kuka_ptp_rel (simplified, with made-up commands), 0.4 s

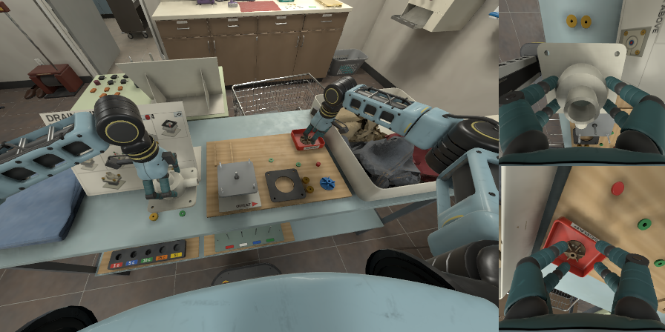R joints 81 53 -90 76 80 -74 -98, 583 -353 92, 17 -3 -98, -53 84 -12, 38, tips 18 -27 131, 19 27 131, -19 27 131, -19 -27 131. L joints 80 55 -77 124 88 -97 -112, 390 177 170, 0 0 -100, 100 0 0, 60, tips 19 38 125, 19 -38 126, -19 -38 123, -19 38 123. Torso joints 713. Base. Head -9 54. Camera 127 -11 583, 57 -9 -82, -15 -99 0

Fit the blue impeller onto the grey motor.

R: PTP_REL {A1 -3.07, A2 17.26, A3 0.20, A4 24.87, A5 0.37, A6 -2.65, A7 -7.30}
R: GRIP(37.5)
L: PTP_REL {A1 -0.04, A2 -0.06, A3 -0.03, A4 -0.25, A5 -0.03, A6 0.04, A7 -0.19}
L: GRIP(44.4)
L: SET_index({index_x 0.0, index_y 0.0, index_z 1.0})
L: SET_middle({middle_x 0.0, middle_y 0.0, middle_z 1.0})
L: SET_ring({ring_x 0.0, ring_y 0.0, ring_z 1.0})
